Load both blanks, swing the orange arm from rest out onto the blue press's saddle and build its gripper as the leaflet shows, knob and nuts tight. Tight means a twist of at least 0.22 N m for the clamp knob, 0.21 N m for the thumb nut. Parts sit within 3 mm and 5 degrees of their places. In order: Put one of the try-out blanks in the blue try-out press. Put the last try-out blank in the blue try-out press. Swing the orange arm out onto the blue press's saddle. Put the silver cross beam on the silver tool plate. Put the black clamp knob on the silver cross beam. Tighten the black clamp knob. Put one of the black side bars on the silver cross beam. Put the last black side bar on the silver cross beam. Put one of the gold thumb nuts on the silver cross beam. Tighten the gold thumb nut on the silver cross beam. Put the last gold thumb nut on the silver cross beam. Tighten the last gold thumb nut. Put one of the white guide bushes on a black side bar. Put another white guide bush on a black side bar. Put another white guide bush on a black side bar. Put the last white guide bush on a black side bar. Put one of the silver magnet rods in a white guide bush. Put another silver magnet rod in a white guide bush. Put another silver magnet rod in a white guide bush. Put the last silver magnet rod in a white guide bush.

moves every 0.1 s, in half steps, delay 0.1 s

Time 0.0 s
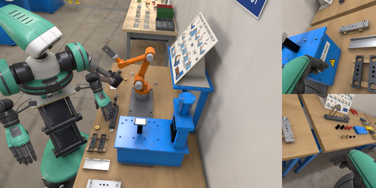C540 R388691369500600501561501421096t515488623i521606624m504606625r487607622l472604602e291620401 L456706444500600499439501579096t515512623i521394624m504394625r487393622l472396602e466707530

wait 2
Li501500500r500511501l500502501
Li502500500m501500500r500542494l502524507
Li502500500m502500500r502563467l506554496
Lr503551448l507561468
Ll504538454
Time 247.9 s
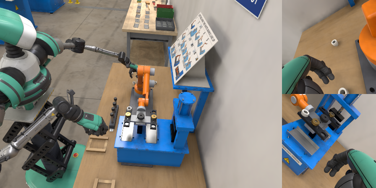C540 R460675384500600501599500514038t515521624i524573625m507573626r490540566l479539560e376658327 L502732579501600500406501467031t515476624i523430626m507430625r490460566l478461559e396661567

L500554503
L500550503500498500500
L500542500
L500530500
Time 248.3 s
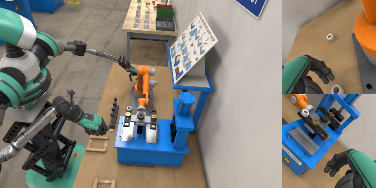C540 R460675384500600501599500514038t515521624i524573625m507573626r490540566l479539560e376658327 L502742579500600500406500466031t515476624i523431626m507430625r490460566l478461559e399666563

L500514500
hold
hold
R493472490 L498502501501502502500t500498500i500503500m500503500
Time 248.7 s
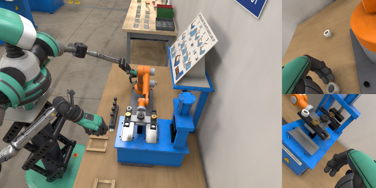C540 R460675384500600501599500514038t515521624i524573625m507573626r490540566l479539560e376658327 L502746579500600500406500466031t515476624i523431626m507430625r490460566l478461559e400668562

R486442478 L498504501t500493500i500509500m500509500
R481422471 Lt500489500i500511500m500511500
R479416468 Lt500490501i500506500m500506500
R478412467 Lt500498499i500503499m499502499
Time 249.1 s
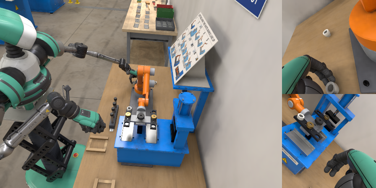C540 R458665380501600501599499514038t515521624i524573625m507573626r490540566l479539560e375653326 L502747579500600500406500467020t515472624i524437626m507437626r490460566l478461559e400668561

R479412468498500501500 Lt501490496i499505497m499505497r500500498l501500499
R480414470 L500496500t502483493i498509496m499509495r500500497l501499497
R481418471 L500488500t502480493i498510497
R484434475 L499458496t502480494m500509496r500500497l501500497
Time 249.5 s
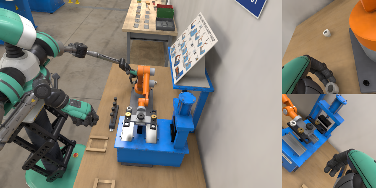C540 R453646373501600500599499514038t515521624i524573625m507573626r490540566l479539560e377648325 L502747579500600500406500467018t515471624i524439625m506438625r490460564l479461558e400668562

R487454482e510482500 L497430485r500500497l500500498e480462530
R493476490e502484499 L487418462500504500500l500500498
Re499494498 L479420438498506501500r500500497l500500498
L476424426498506501500
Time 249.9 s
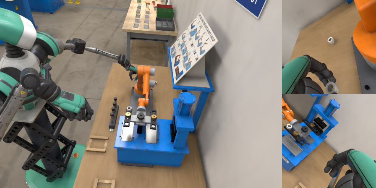C540 R451635369500600500599500515038t515521624i524573625m507573626r490540566l479539560e380645326 L501734575500600501405500468017t515470624i524439626m506438625r490460561l479460555e396661567

L476424423498506501500i498511496r500499497l500499498
L475426422498506501500
L475426422498506501500
L476426421498506501500i499510497r499499498l500499499
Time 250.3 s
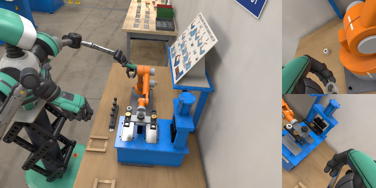C540 R451635369500600500599500515038t515521624i524573625m507573626r490540566l479539560e380645326 L495718559500600501404500472017t515471624i524439625m507438625r490459558l479459552e390654572

L476424421498506501500
L475426422500506503500
L476426421500508503500r500498499
L476426421498508501500
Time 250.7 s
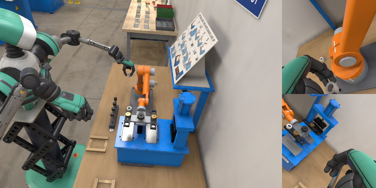C540 R451635369500600500599500515038t515521624i524573625m507573626r490540566l479539560e380645326 L490702543500600501403500476017t515470624i525439626m507438625r490458556l478458551e388650574

L475424419498506501500
L478428417498506501500
L482432414498506501500e541500482
L482436411500506503500e551504475
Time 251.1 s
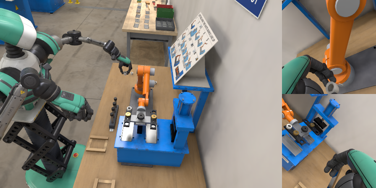C540 R451635369500600500599500515038t515521624i524573625m507573626r490540566l479539560e380645326 L484686525500600500402500480017t515470624i525439626m507439625r490457556l478458551e392650572

L484438407501508502500i497511496m499508497l500500499
L489444404500508500500
L493450403498506501500
L495456399498506501500
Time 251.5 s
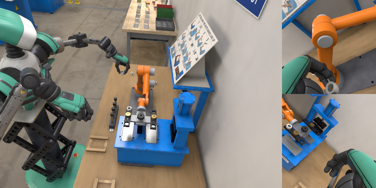C540 R451635369500600500599500514038t515521624i524573625m507573626r490540566l479539560e380645326 L481673506500600500401500485017t515470624i524439626m506439625r490457556l478458551e405651565

L499460397500508500500
L502466394500508500500e568490427
L505472395500506500500
L509478394500506500500
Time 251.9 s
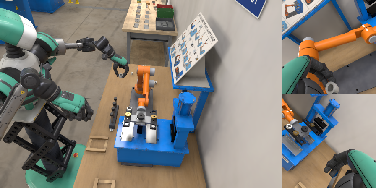C540 R451635369500600500599500514038t515521624i524573625m507573626r490540566l479539560e380645326 L481664483500600500400500490017t515470624i524439626m506439625r490457556l478458550e421651551

L511484393500506500500
L515490392500508500500
L518494393499506498500
L518498393499506498500e528482413
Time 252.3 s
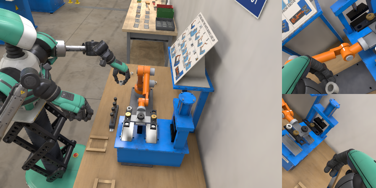C540 R451635369500600500599500514038t515521624i524573625m507573626r490540566l479539560e380645326 L483660460499600501400499495017t515470624i524439626m506439625r490457556l478458550e432649531

L518502393499506498500e520480413
L521502393499506498500e514470415
L522502395499506498500e509462414
L522500395499506498500e501468410
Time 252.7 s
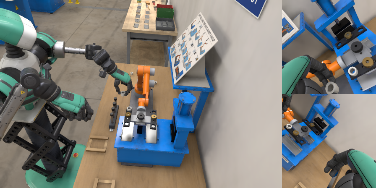C540 R451635369500600500599500515038t515521624i524573625m507573626r490540566l479539560e380645326 L487660436499600501400499500017t515470624i524439626m506439625r490457556l478458550e437644512

L522502395497506500500e495470402
L521506393497506500500e486460403
L521510400498506497500e478454412
L516522431e480470443
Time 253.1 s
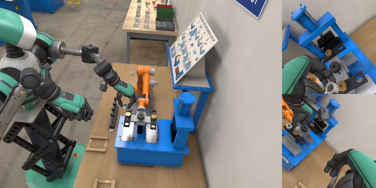C540 R451635369500600500599500514038t515521624i524573625m507573626r490540566l479539560e380645326 L492661413498600501400498504017t515470624i524439626m506439625r490457556l478458550e436635490

L510536466e489494475
L505530489e498502494
L503510500
hold
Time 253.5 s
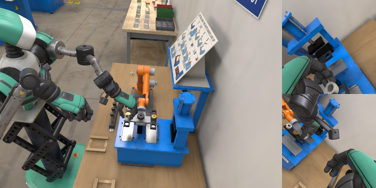C540 R451635369500600500599500515038t515521624i524573625m507573626r490540566l479539560e379644326 L494667403500600501400499506017t515470624i524439626m506439625r490457556l478458550e433631481

hold
L496520498499502498500e505504506
L492538499e505506516
L497532502e504504509
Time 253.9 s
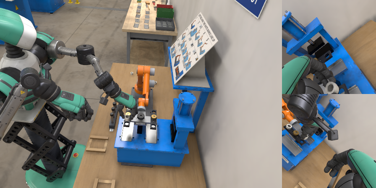C540 R451635369500600500599500515038t515521624i524573625m507573626r490540566l479539560e380645326 L494669403500600500400500506017t515470624i524439626m506439625r490457556l478458550e433632482

L504516505
L504510505
L504508505
L501512502
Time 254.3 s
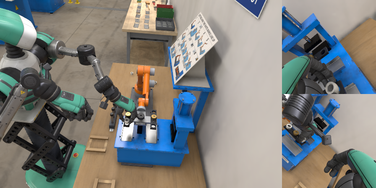C540 R451635369500600500599500515038t515521624i524573625m507573626r490540566l479539560e380645326 L494674403500600500400500506017t515470624i524439626m506439625r490457556l478458550e434633484

L499516498
L500514500i498512496m501507498
hold
hold
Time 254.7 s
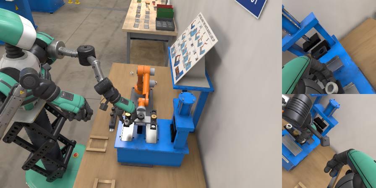C540 R451635369500600500599500515038t515521624i524573625m507573626r490540566l479539560e380645326 L494676403501600500400501506017t515471624i524439625m506439625r490457556l478458550e434634484

hold
L500502500t502485496i498509497m500505498
L500500500500502500500t500495499i499503499m500502499
Lt500501500i500499500m500499500
Lt500501500m500499500
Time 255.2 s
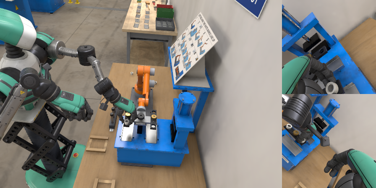C540 R451635369500600500599500515038t515521624i524573625m507573626r490540566l479539560e380645326 L494676403501600500400501507018t515471624i524439625m507438625r490457556l478458550e434634484

L500498500t500501500i500498500m500498500
Lt500501500i500498500m500497500
L500494500t500505500i500493500m500492500r500501501l500501501
L501486502r500501502l501503503
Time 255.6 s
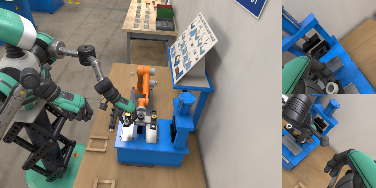C540 R451635369500600500599500514038t515521624i524573625m507573626r490540566l479539560e380645326 L494676403501600500400501507023t515474624i524437626m507436625r490457556l478458550e434634484

L500462503t500502500i499495500m500496500r500502506l500501504
L499440508500498500500r500501504l501501503e496460505
L491444539500494500500r500502506l501500506e506454535
L486464575500492500500r500501505e515474578
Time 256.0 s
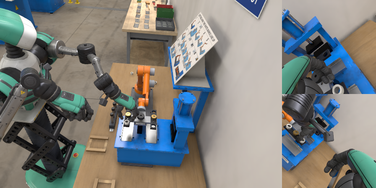C540 R451635369500600500599500515038t515521624i524573625m507573626r490540566l479539560e380645326 L494668404501600500400501507032t515477624i524430626m507430625r490459560l478460554e434629484

L483490599501490502500t500499500e516500600
L482506607500488503500r500500502
L481514609500488503500r500500501l500500501
L478516608501488502500
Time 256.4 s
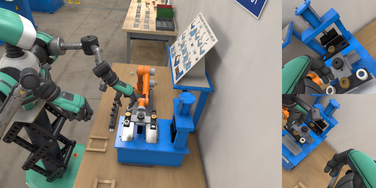C540 R451635369500600500599500515038t515521624i524573625m507573626r490540566l479539560e379644326 L491664423501600499400501499031t515476624i524430626m507430625r490460565l479461559e437627504

L478516608501486502500e488508598
L479516607501486502500e481508593
L481516609502488503500e475506591
L479516610502488503500
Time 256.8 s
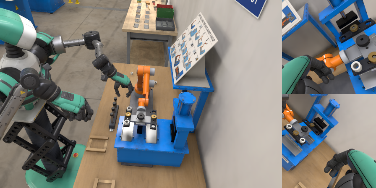C540 R451635369500600500599500515038t515521624i524573625m507573626r490540566l479539560e380645326 L486668446501600499401501489031t515476624i524430626m507430625r490460566l479461560e434630526

L479516610501488502500
L479516610501488502500
L479516610501486502500
L479516607501486502500e442506577
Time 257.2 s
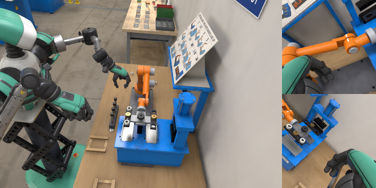C540 R451635369500600500599500515038t515521624i524573625m507573626r490540566l479539560e380645326 L482671470501600499402501481031t515476624i524430626m507430625r490460566l479461560e426632545

L481516606501488502500e438502571
L481514603501488502500
L483512585501490502500
L488508561501494502500
